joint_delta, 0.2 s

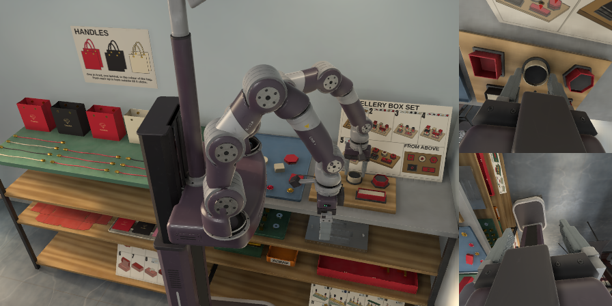R joints -15 4 21 124 0 31 15, 330 -118 251, 0 0 -100, 0 -100 0, 94. L joints 25 55 19 76 0 30 57, 477 383 61, 0 0 -100, 99 -15 0, 54. Torso joints 779. Base. Camera 245 -1033 1122, -15 81 -57, 99 15 -6

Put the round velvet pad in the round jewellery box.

L500500500500500500500507 B500500500
